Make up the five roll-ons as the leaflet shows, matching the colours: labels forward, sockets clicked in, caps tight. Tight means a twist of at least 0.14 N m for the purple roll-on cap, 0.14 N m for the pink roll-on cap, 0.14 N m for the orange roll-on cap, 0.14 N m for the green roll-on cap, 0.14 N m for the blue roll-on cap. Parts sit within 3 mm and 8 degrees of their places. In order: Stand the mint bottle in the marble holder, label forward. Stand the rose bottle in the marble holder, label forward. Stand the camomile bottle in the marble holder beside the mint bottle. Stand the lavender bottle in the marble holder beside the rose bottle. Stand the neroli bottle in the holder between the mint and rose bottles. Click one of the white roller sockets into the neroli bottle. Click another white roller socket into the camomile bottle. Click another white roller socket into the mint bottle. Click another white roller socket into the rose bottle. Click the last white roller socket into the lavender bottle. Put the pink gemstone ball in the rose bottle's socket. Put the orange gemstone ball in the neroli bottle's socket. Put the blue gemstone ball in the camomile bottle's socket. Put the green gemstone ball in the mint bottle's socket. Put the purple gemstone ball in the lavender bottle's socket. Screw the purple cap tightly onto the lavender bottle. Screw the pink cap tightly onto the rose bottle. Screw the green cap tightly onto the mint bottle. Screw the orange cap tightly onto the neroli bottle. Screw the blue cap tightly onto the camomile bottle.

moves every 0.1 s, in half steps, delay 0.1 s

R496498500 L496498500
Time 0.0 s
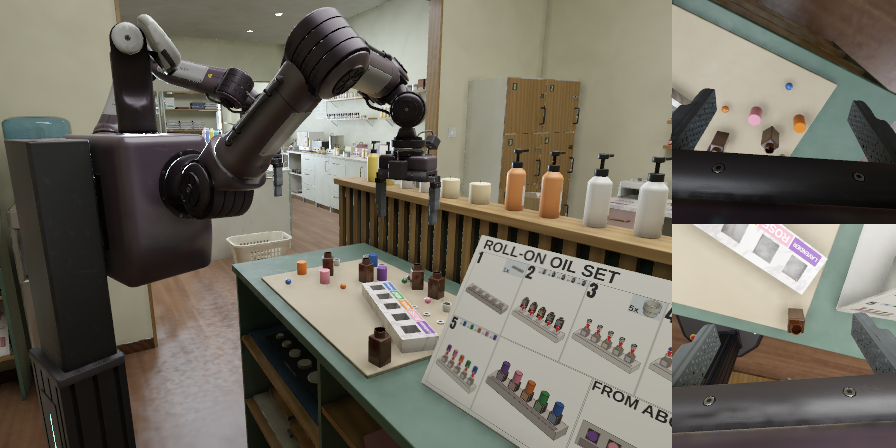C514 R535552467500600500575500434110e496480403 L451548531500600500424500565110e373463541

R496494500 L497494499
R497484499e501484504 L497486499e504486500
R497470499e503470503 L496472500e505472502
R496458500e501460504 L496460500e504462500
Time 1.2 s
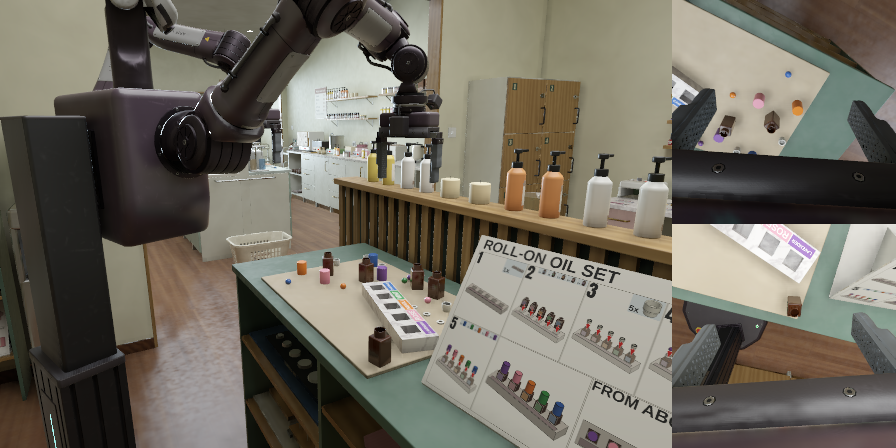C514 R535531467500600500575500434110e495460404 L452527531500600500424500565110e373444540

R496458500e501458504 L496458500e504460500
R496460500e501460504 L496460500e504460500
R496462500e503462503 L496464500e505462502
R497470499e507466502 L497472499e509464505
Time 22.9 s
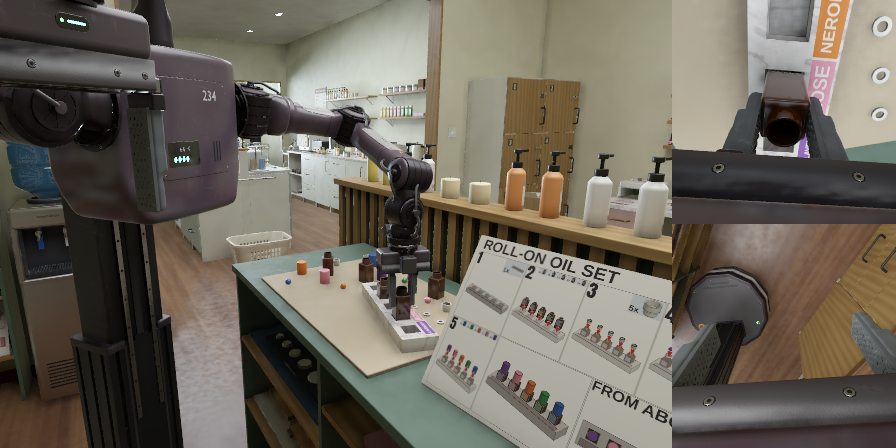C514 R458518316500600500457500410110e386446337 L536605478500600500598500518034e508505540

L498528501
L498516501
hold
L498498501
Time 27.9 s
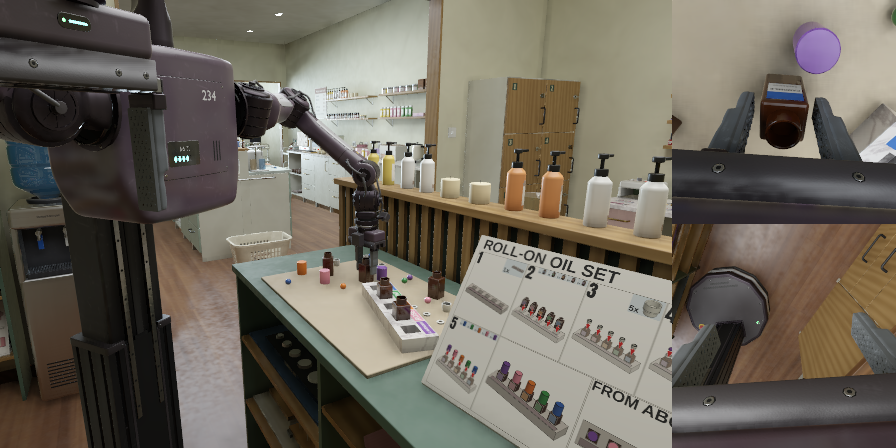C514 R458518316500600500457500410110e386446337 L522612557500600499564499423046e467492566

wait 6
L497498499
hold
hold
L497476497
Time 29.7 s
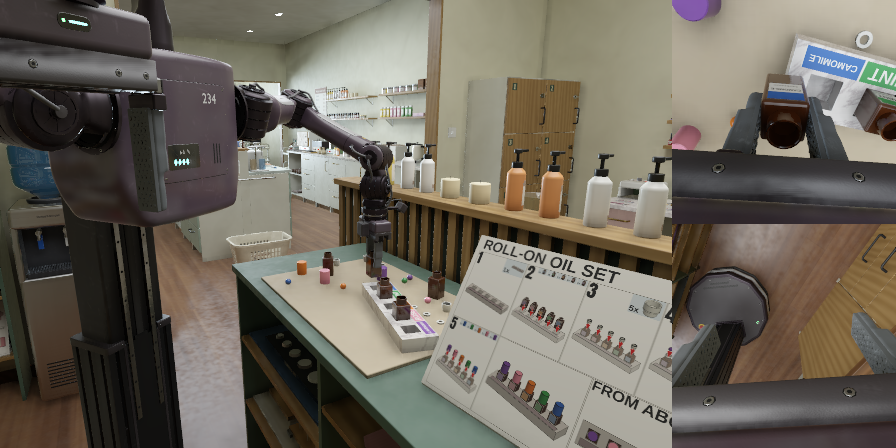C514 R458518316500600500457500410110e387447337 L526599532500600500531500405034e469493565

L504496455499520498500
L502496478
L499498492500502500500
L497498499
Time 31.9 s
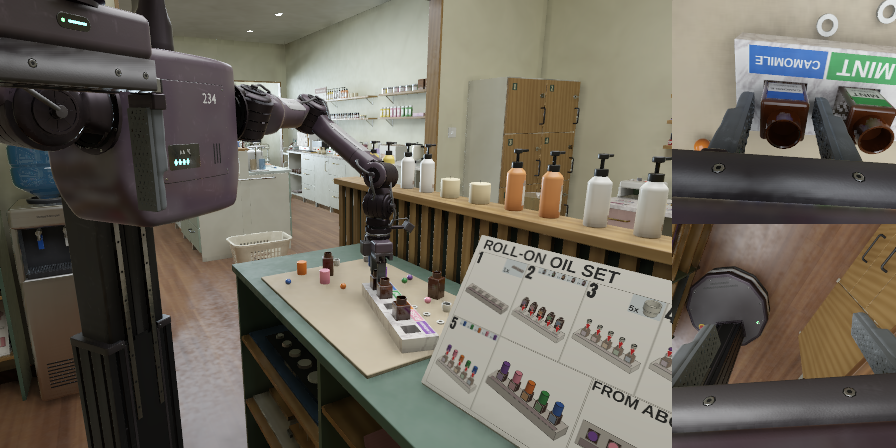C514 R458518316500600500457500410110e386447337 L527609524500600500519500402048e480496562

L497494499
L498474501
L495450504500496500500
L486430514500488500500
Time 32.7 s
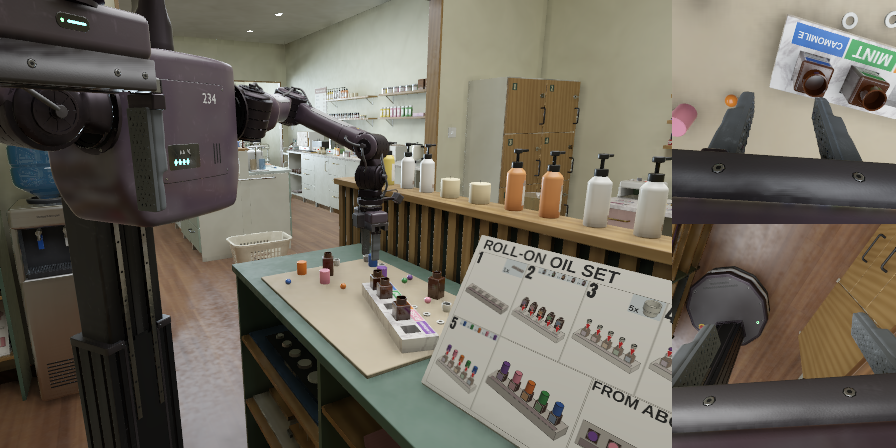C514 R458518316500600500457500410110e386447337 L521591532501600500541500409048e466491566

L442496581498436501500e425480502
L442500581501436502500e428486498
L444498580500436500500e429488494
L441498579500434500500e430490491
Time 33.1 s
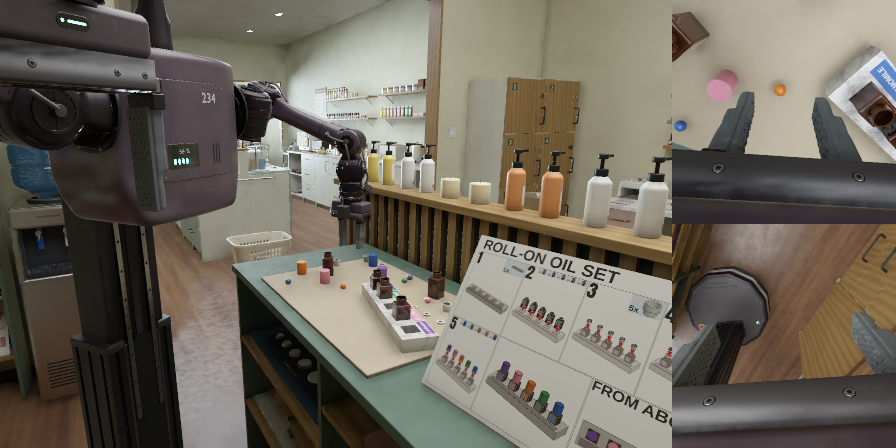C514 R458518316500600500457500410110e387447337 L509589550500600500579500439048e447487567

L441500579500436500500e435492489
L442508577500438500500e446498489
L446518571500442500500e462506491
L463528549501460502500
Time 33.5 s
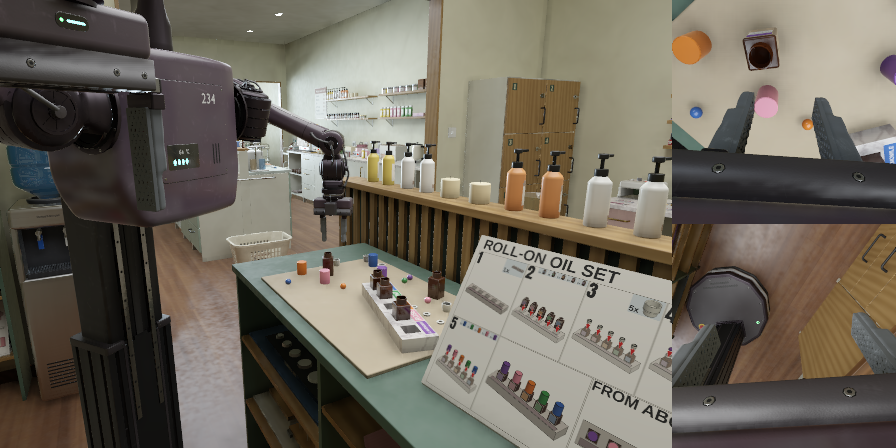C514 R458518316500600500457500410110e387447337 L496591568500600499599499484048e433485565

L481532527501480502500
L493520509502492499500
hold
L497498499
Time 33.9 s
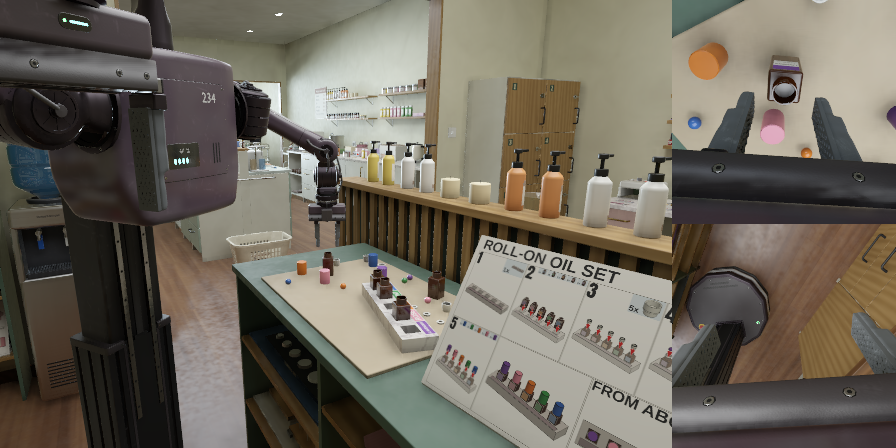C514 R458518316500600500457500410110e387447337 L493596573500600500600500500048e431487565

hold
L496502500
L498516501
L502532499
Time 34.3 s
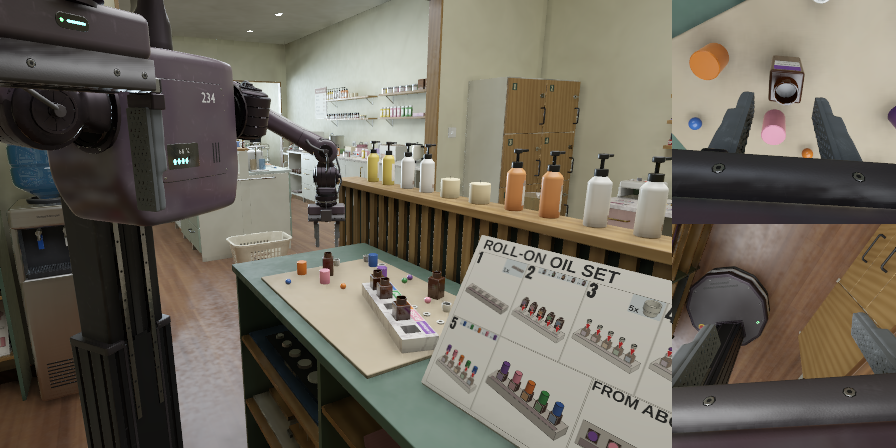C514 R458518316500600500457500410110e387447337 L492597573500600500600500499048e430487565

L502544499
L498548501
L496544501500502500500e519522505
L497536499e512520504
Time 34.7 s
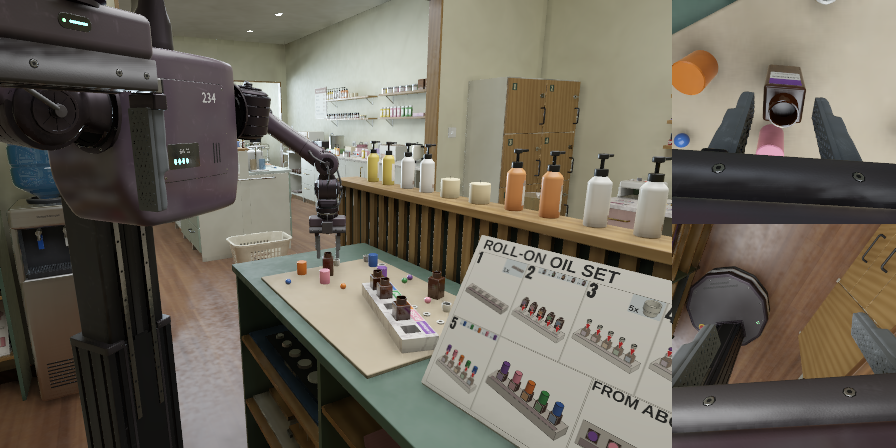C514 R458518316500600500457500410110e387447337 L493605573500600500600500499048e435490566

L497522499
L497510499
hold
hold
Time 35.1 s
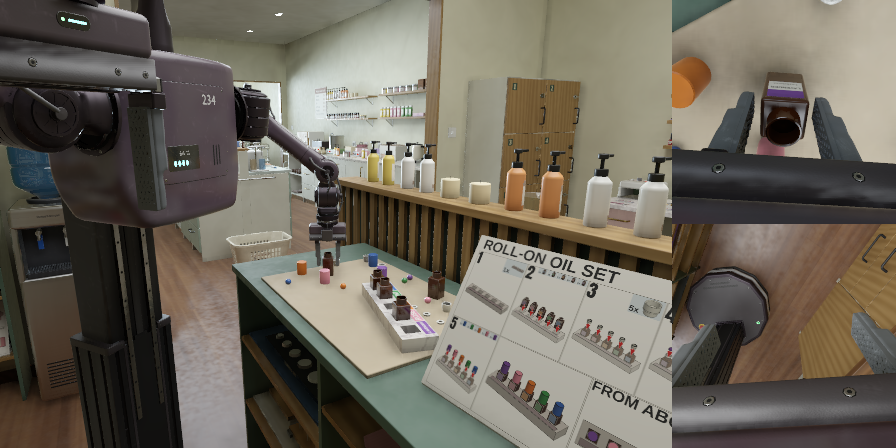C514 R458518316500600500457500410110e387447337 L493611573500600500600500498048e437493567

L498498501500500500475
hold
hold
hold
hold
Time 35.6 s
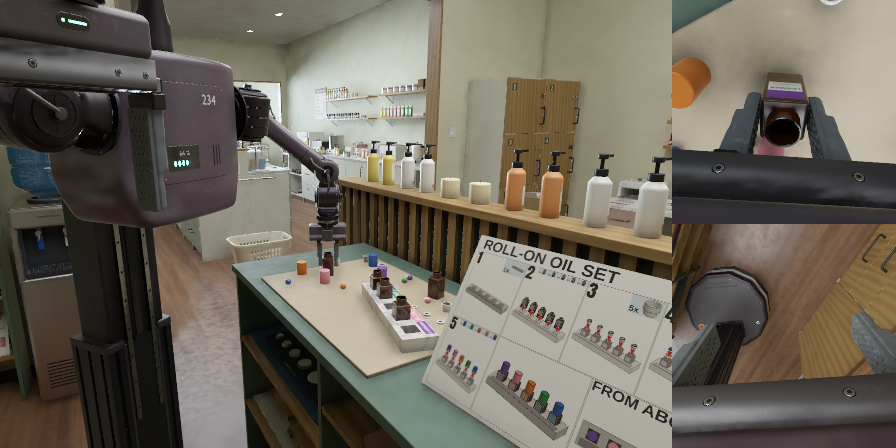C514 R458518316500600500457500410110e387447337 L493611573500600500600500498034e437493567

hold
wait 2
L499470496
L500440494
L504416483500506500500e473472491
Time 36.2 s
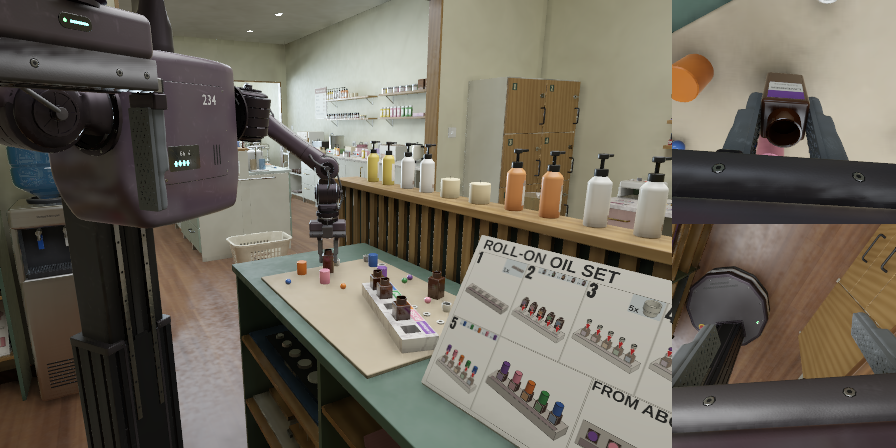C514 R458518316500600500457500410110e387447337 L493607573500600500600500498034e436492566

L509404468500512500500e470472490
L517412450500518500500e484476493
L527426431500524500500
L535448415500530500500
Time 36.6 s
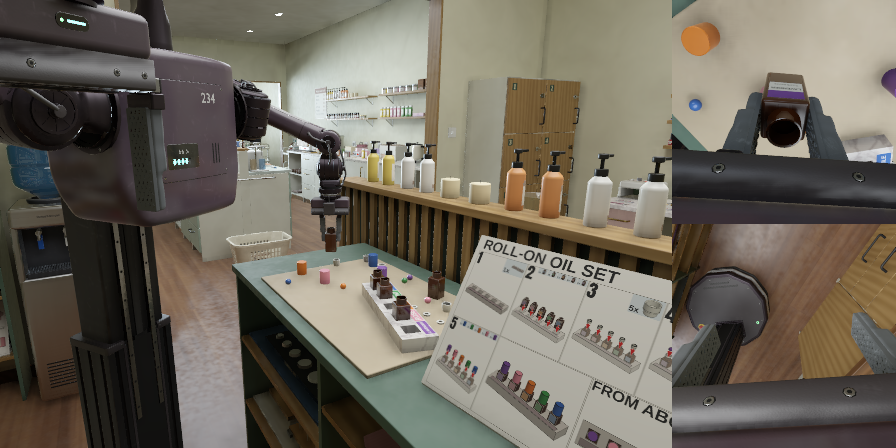C514 R458518316500600500457500410110e387447337 L496590566501600500599499490034e430486564

L539470407498534501500e550482508
L539486403498534501500e568490510
L540496400500534500500
L540498400500536500500
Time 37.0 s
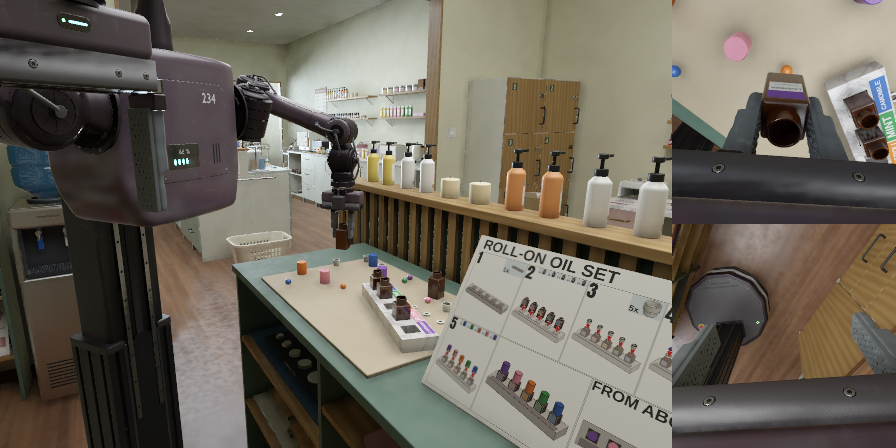C514 R458518316500600500457500410110e387447337 L506582543500600500593500463034e440483566

L538498401500536500500
L540498400499536498500e601520494
L540498400497536499500
L538498399498536501500
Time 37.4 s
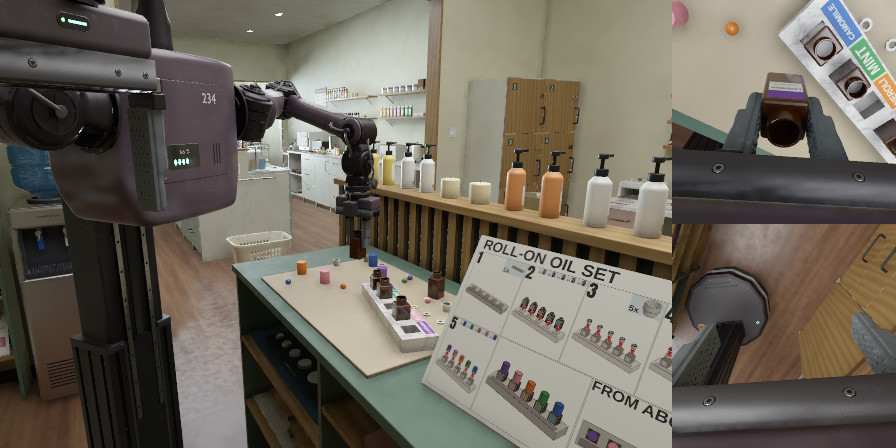C514 R458518316500600500457500410110e387447337 L515582521500600500579500438034e460487567

L540498400500534500500
L540498400499534498500
L538498401499536498500
L538500401500536500500e604534437
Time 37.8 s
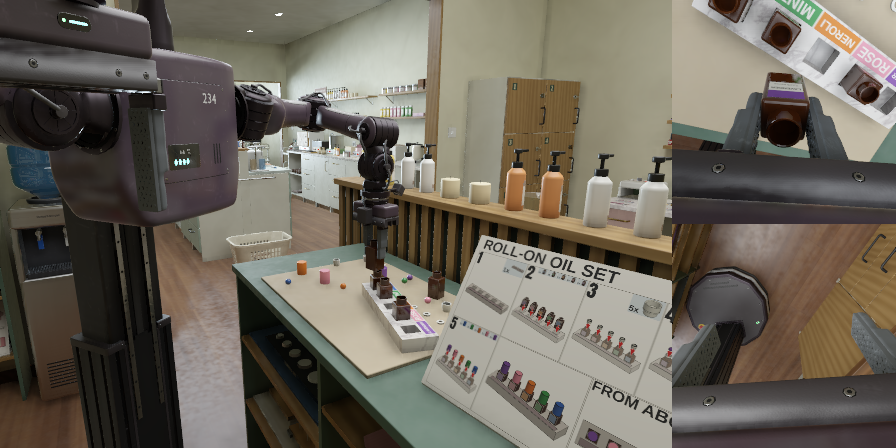C514 R458518316500600500457500410110e386447337 L523582501500600500562500422034e483496560

L538502401500536500500e599514429
L541506402499536498500e592498418
L538518405499534498500e584488413
L533540416499530498500e569490415
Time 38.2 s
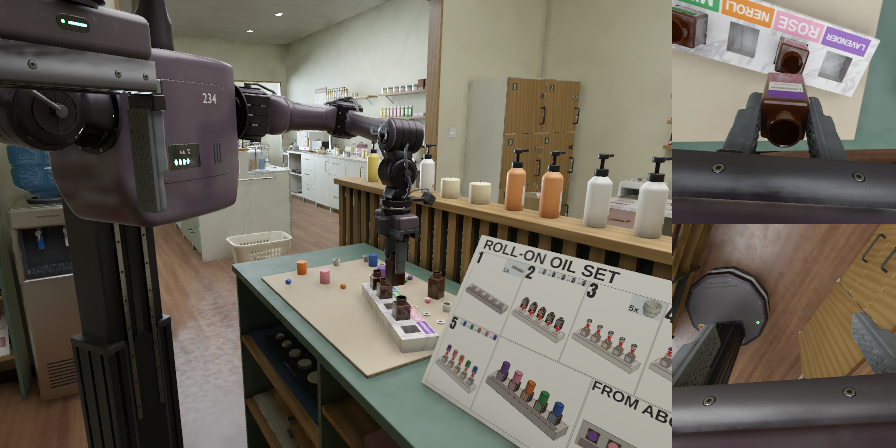C514 R458518316500600500457500410110e386447337 L533584476500600500534500406034e505500545

L527556431499524498500e553500423
L516558459499514498500
L505550485497506499500
L497528499
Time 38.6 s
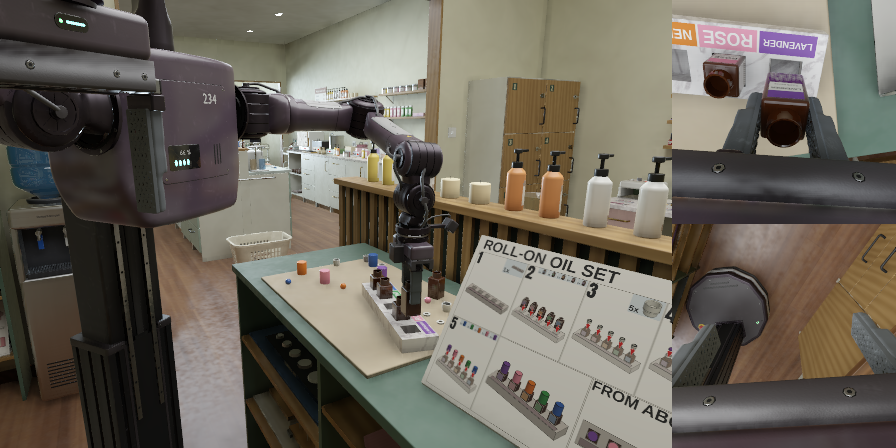C514 R458518315500600500457500410110e386447337 L539596463500600500519500402034e516500529

L497508503
L497500503500500500500
hold
L498500501
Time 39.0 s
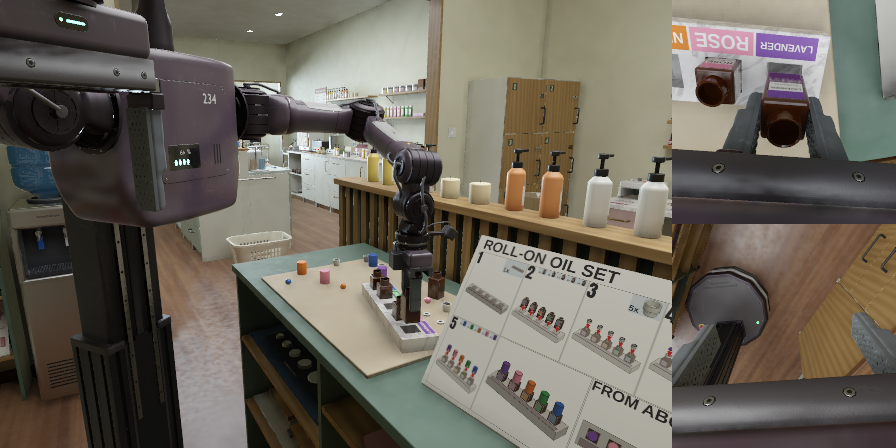C514 R458518316500600500457500410110e386447337 L539598463500600500519500402034e517501528

L498514501
L499528503
L500532504
L499528503
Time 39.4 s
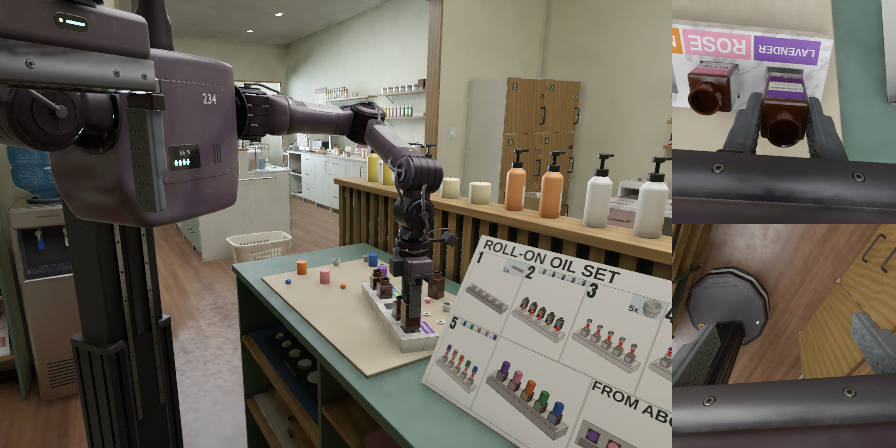C514 R458518316500600500457500410110e386447337 L539603463500600500519500402034e517503527

L498528501
L498528501
L498516501
hold
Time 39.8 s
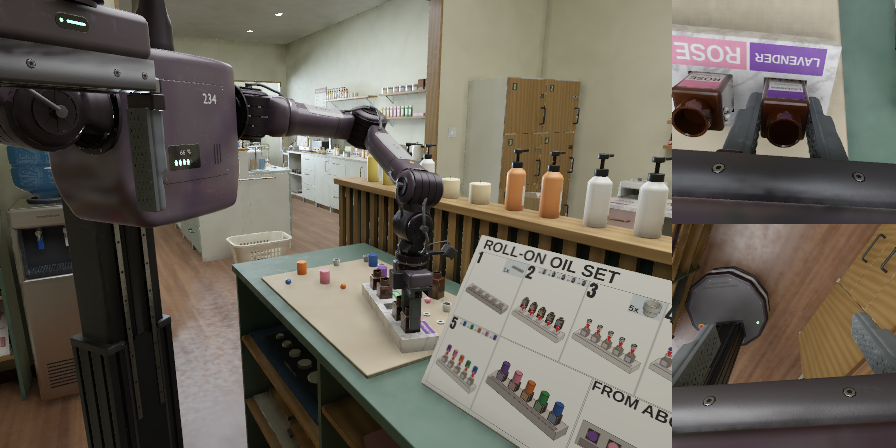C514 R458518316500600500457500410110e386447337 L539609463500600500519500402034e517505526

hold
hold
hold
L499498503
hold
hold
hold
L499498503500500500514
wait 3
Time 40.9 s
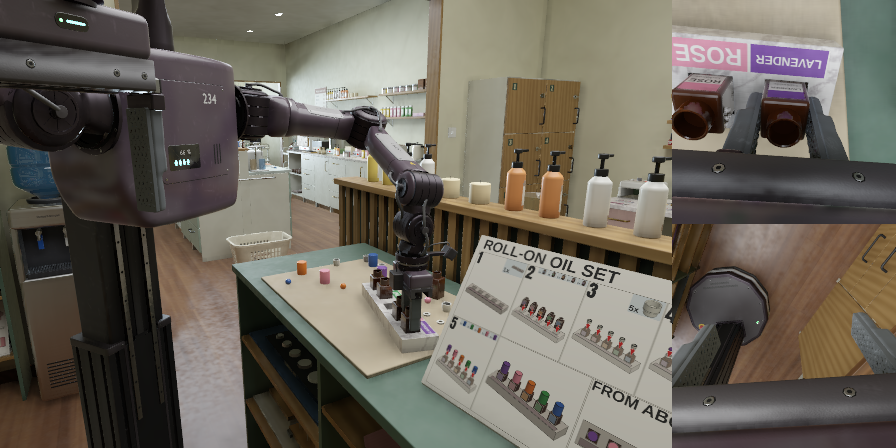C514 R458518316500600500457500410110e386447337 L539609464500600500519500402034e517506526

hold
L496500501
L496486501
L498460501
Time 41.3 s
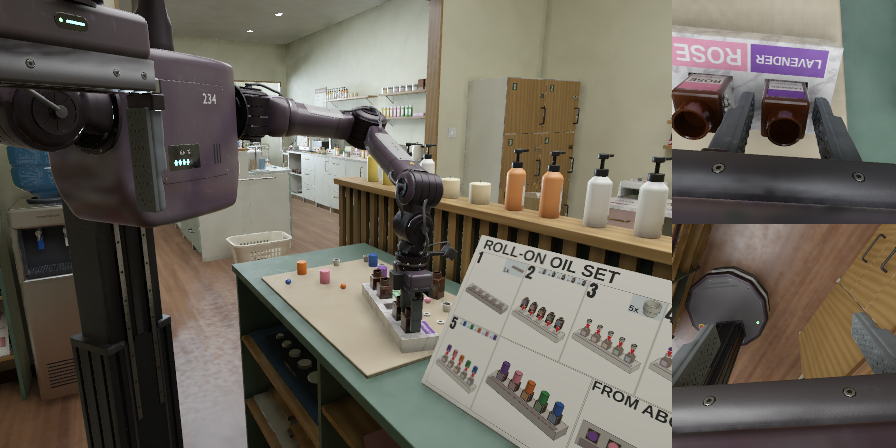C514 R458518316500600500457500410110e386447337 L539609464500600500519500402048e517506526

L504436511500498500500
L509422529500494500500
L521434552500488500500
L533464577500482500500
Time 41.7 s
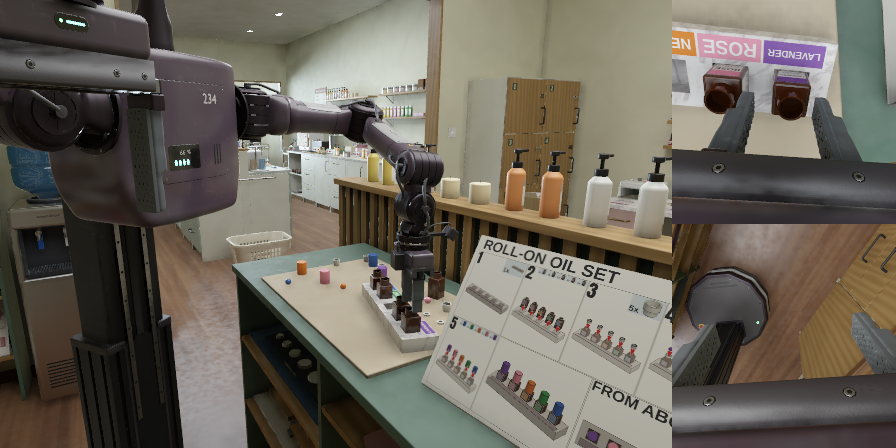C514 R458518316500600500457500410110e386447337 L540597466500600500521500402048e515501531

L541488593501478502500e471488541
L543498597501478502500e470488538
L543500597500478500500
L542500595500478500500
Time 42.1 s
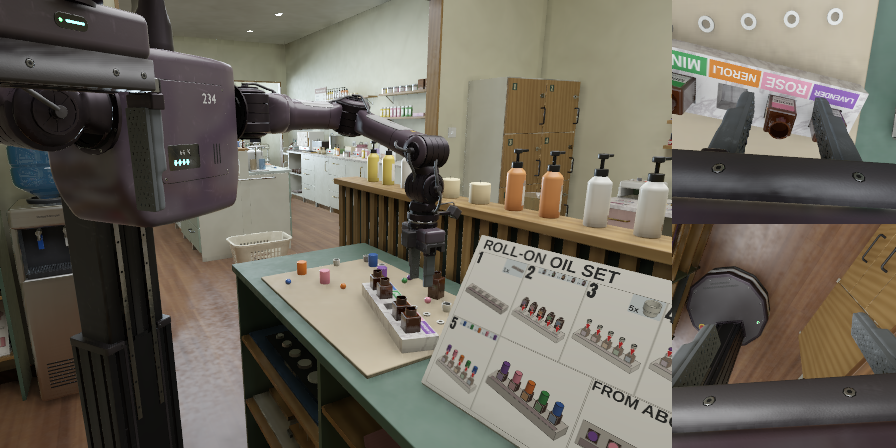C514 R458518316500600500457500410110e386447337 L549592485500600500536500407048e508498541

L540498596502478499500
L540500596502476499500
L539500594500476500500
L541502593499478498500
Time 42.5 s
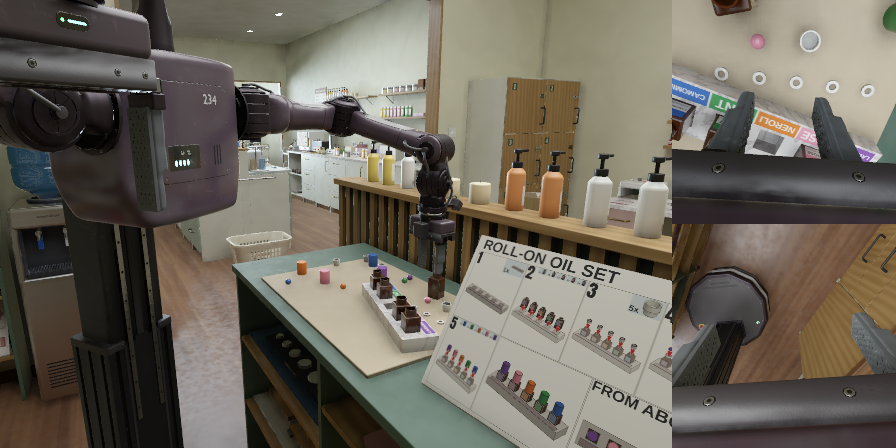C514 R458518316500600500457500410110e386447337 L557592504500600500550500413048e502498547

L535508579501482497500
L524518555502486499500
L512516530
L502506510
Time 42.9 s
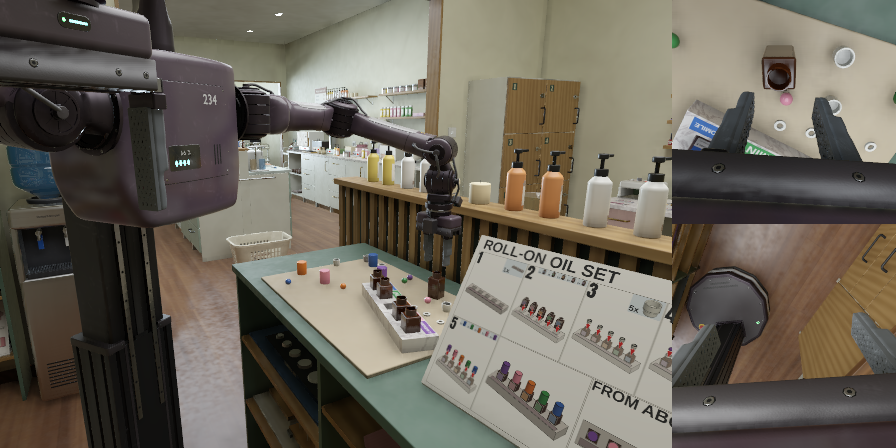C514 R458518316500600500457500410110e386447337 L567595524500600500564500423048e502499548

hold
hold
hold
hold
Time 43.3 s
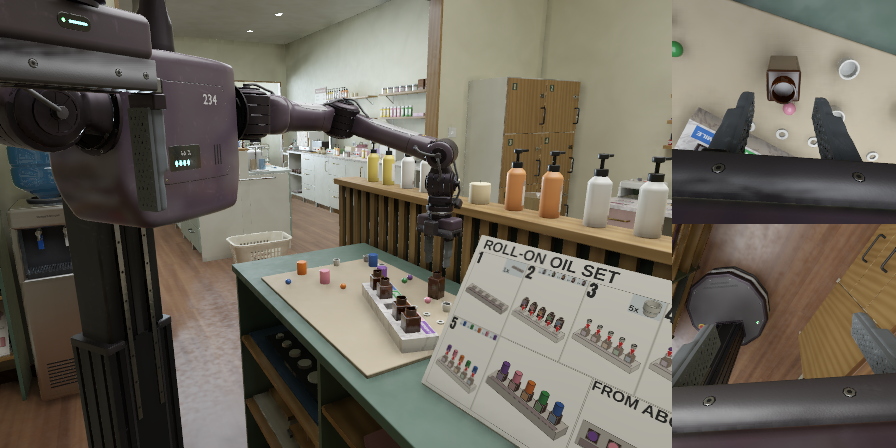C514 R458518316500600500457500410110e386447337 L567596525500600500564500423048e502500548

hold
L499498496
hold
hold
hold
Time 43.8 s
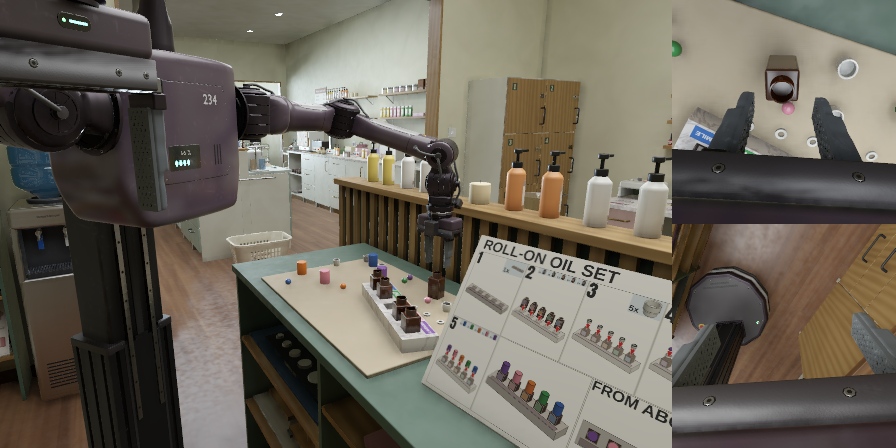C514 R458518316500600500457500410110e386447337 L567596525500600500564500423048e502500547

L496516501500492500500
L497536503500486500500
L497546503500490500500
L498546501e513508484
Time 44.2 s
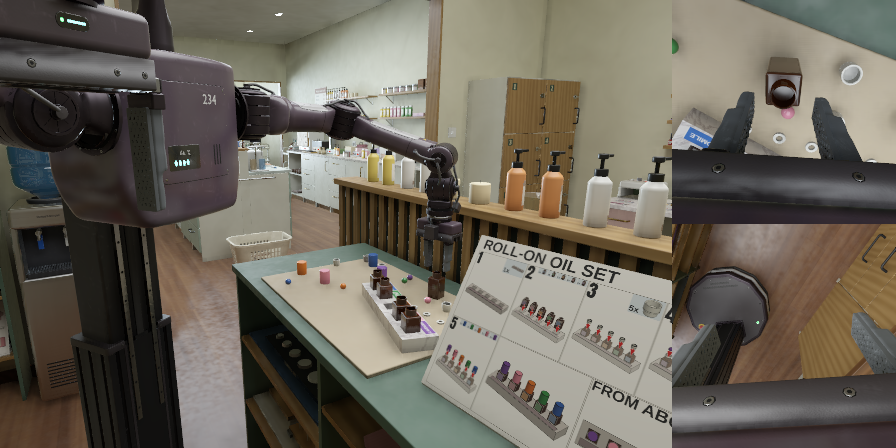C514 R458518316500600500457500410110e386447337 L567600525500600500568500427048e503501547

L497542499e515508483
L497536499e511508485
L496524501
L497510499
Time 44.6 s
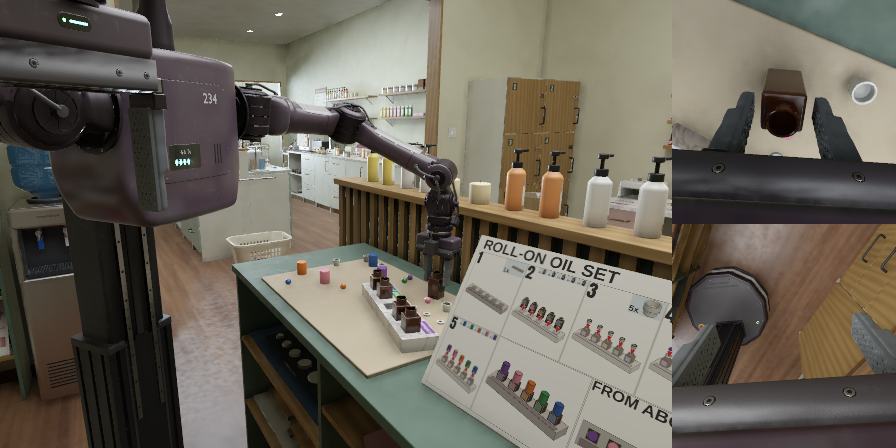C514 R458518316500600500457500410110e386447337 L567610525500600500569500428048e505503544

hold
hold
L498496501499500498475
hold
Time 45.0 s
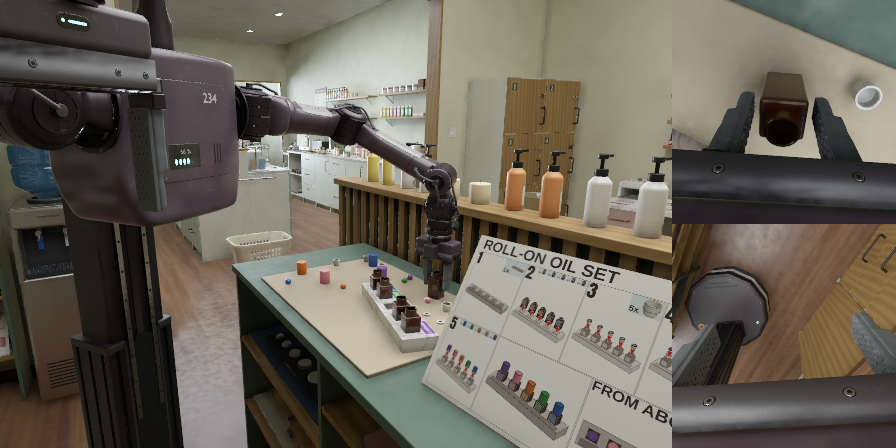C514 R458518316500600500457500410110e386447337 L567611525500600500569500428048e506503543

L496498501500500500500
hold
hold
hold
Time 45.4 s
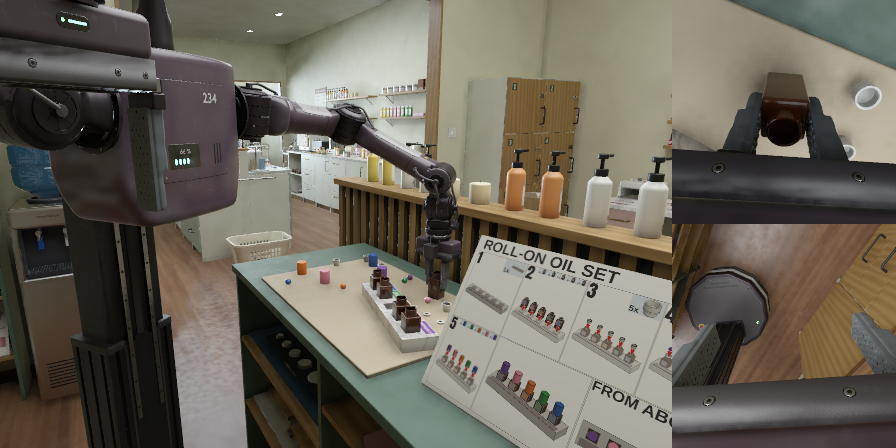C514 R458518316500600500457500410110e386447337 L567611525500600500569500428034e505503544

hold
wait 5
L493474498500502500500
L489450494500512500500
L477444479500540500500
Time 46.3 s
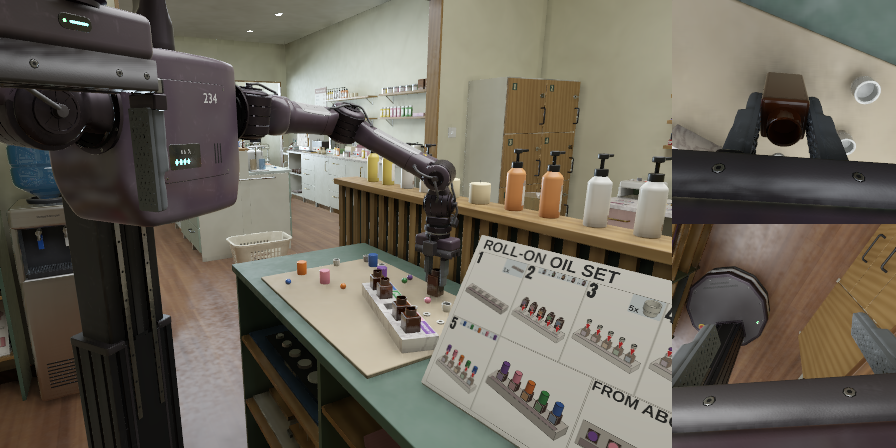C514 R458518316500600500457500410110e386447337 L567608525500600500568500427034e504502545

L460454464500568500500
L453470458500580500500
L453486456500582500500
L453494456500584500500
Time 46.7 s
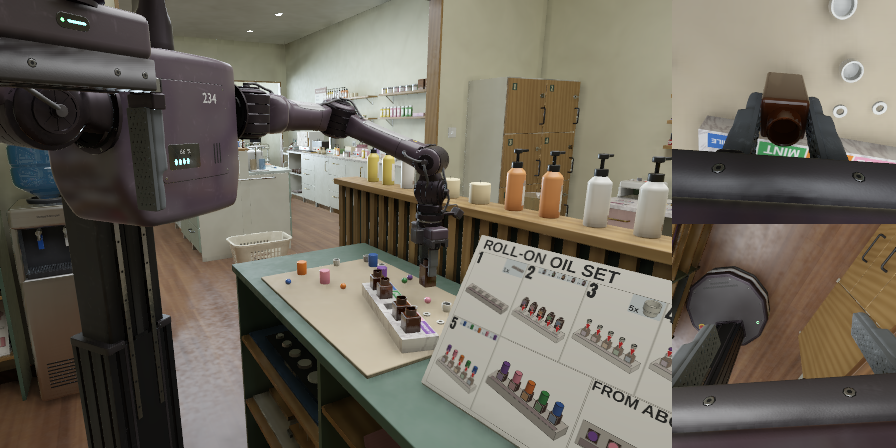C514 R458518316500600500457500410110e386447337 L559600519500600500530500405034e499499550

L453496456500584500500
L451496457500584500500
L449496458500584500500
L451496457500584500500
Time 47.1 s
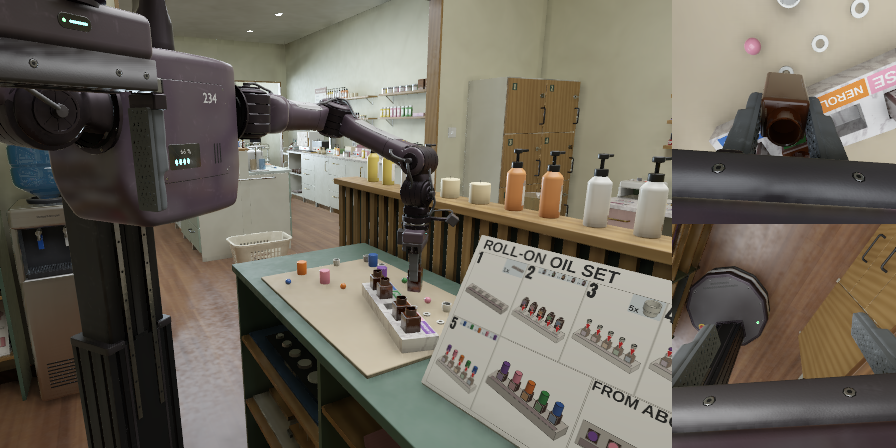C514 R458518316500600500457500410110e386447337 L548599508501600500458500409034e497499552

L453496458501584502500
L453496458501584502500
L453496458500580500500e509494494
L461496466498566501500
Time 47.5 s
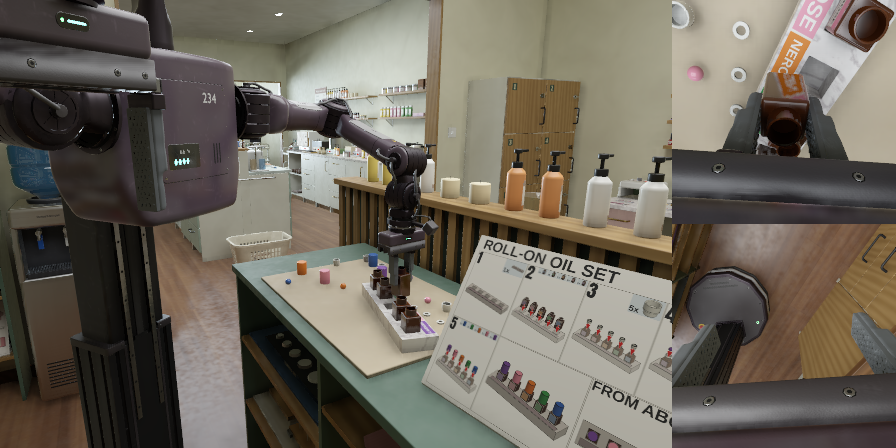C514 R458518316500600500457500410110e386447337 L538599498500600501412500453034e497499552

L472496477498548501500
L482498488500524500500
L494498496500506500500
hold
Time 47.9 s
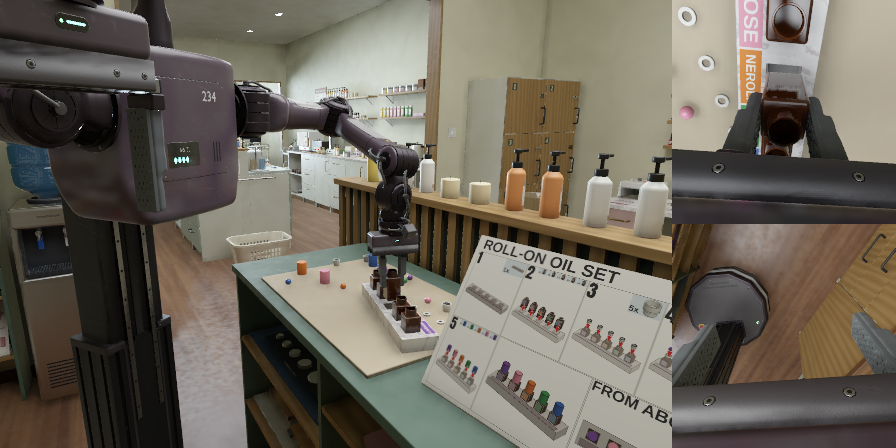C514 R458518316500600500457500410110e386447337 L533598494500600500402500481034e497499551

L499498503
L499500503500500500500
L498514501
L498528501
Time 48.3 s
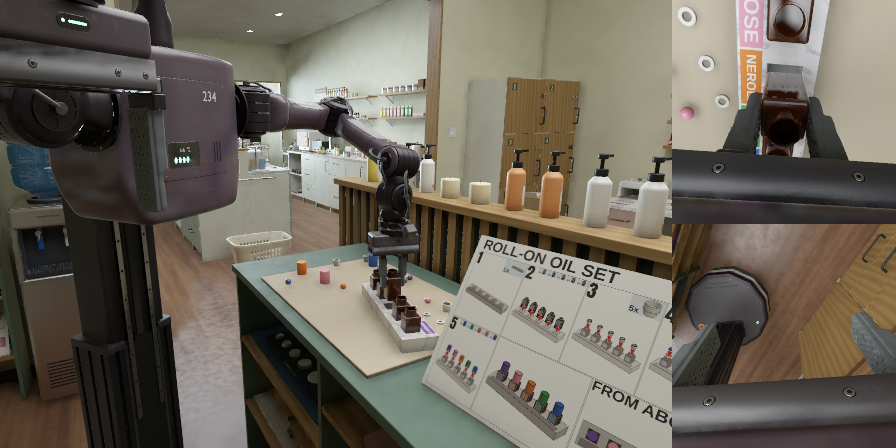C514 R458518316500600500457500410110e386446337 L533598494500600500402500481034e497499551

L500530500
L498528501
L498528501
L498528501
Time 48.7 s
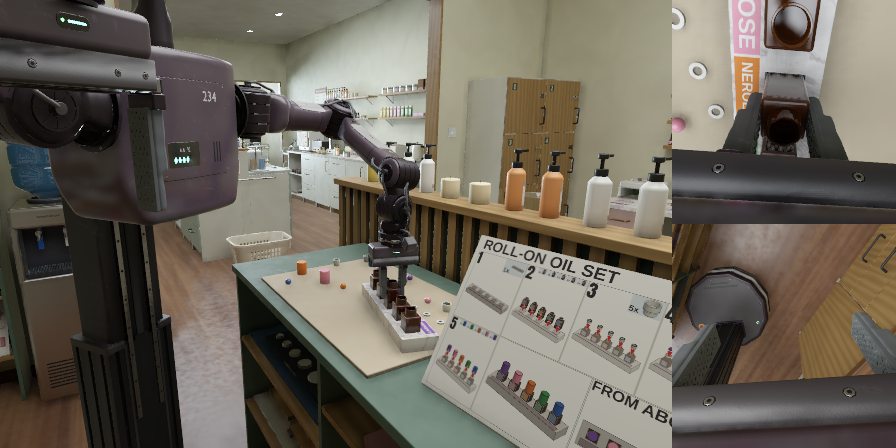C514 R458518316500600500457500410110e386446337 L533606494500600500402500481034e499500550

L498516501
hold
hold
L498500501500500500514
hold
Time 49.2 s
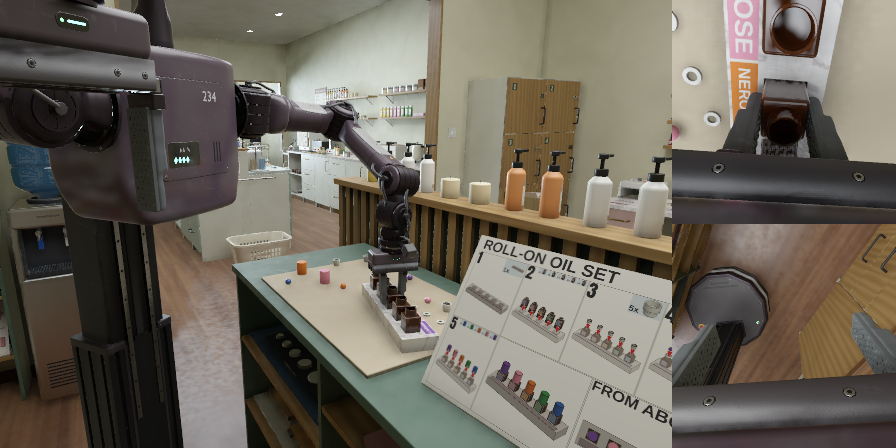C514 R458518316500600500457500410110e386447337 L533609494500600500402500481034e500501549

hold
hold
hold
hold
L497484499
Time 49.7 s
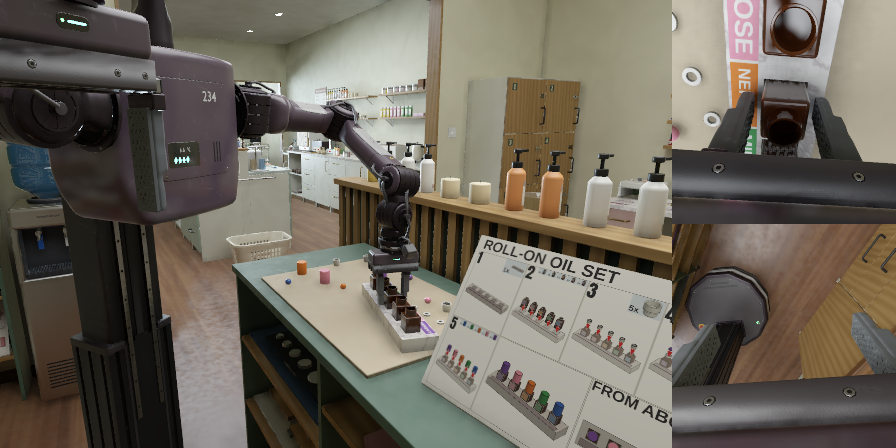C514 R458518316500600500457500410110e386447337 L533609494500600500402500481048e501501549

L497462499
L503440503
L515422505
L537440511500500500492
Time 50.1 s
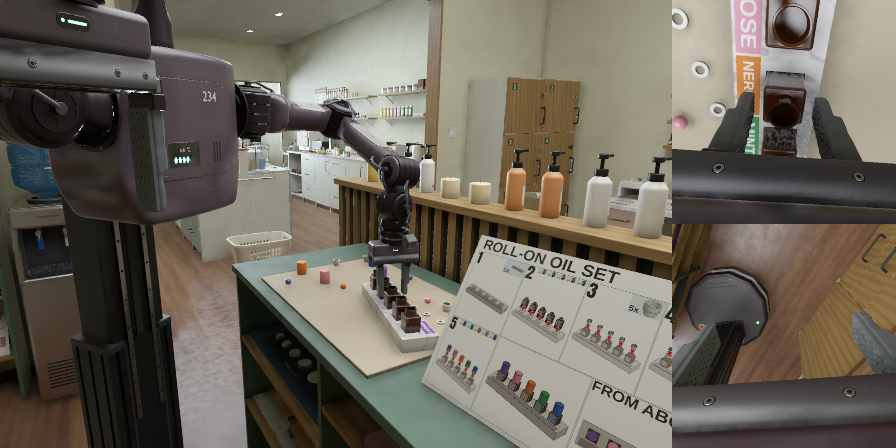C514 R458518316500600500457500410110e386446337 L533602494500600500402500481048e498500551

L566480519
Re507498502 L587512524e539496467
L591528524e545494461
L589530525e541506456
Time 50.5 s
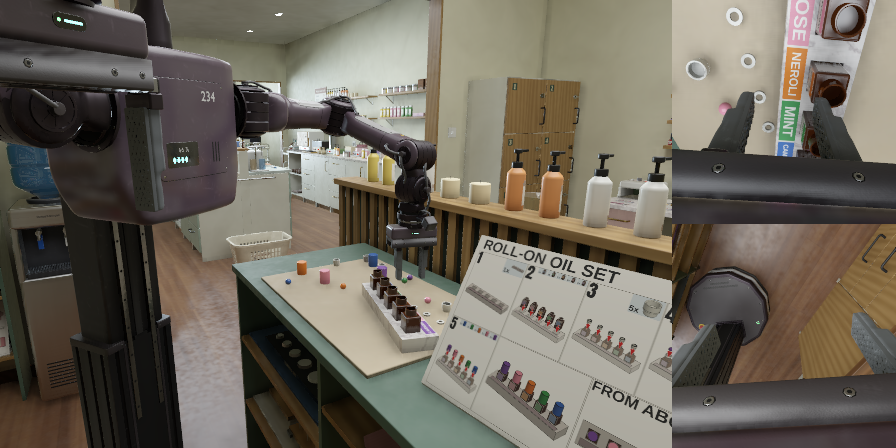C514 R458518316500600500457500410110e386446337 L547596498499600500402499481048e501498548

L585532525e544514453
L566534519e539508452
L542532514e528514463
L520524507e516512476
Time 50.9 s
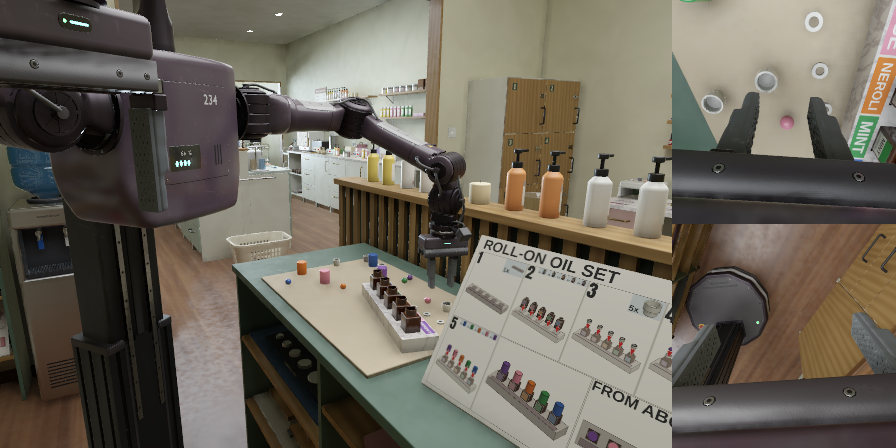C514 R458518316500600500457500410110e386447338 L566603502499600500402499481040e510499538

L505510502
hold
hold
L497516499
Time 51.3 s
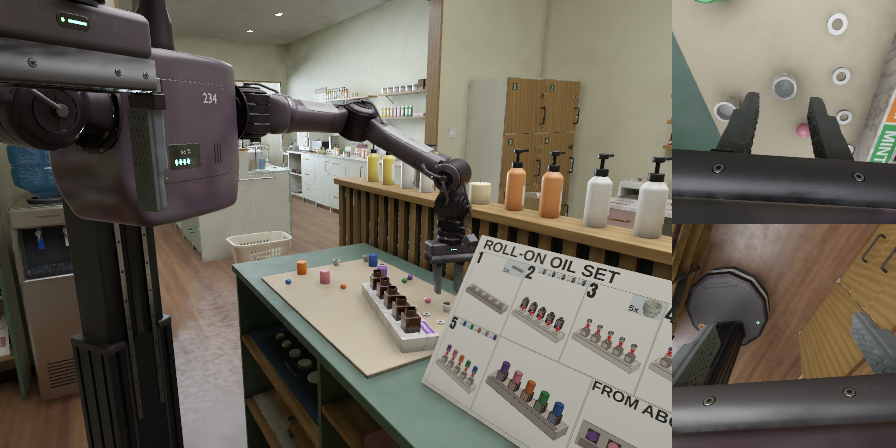C514 R458518316500600500457500410110e386447337 L569607503500600500402500481040e512501536

L497534499
L497538499
L499534498
L498524501
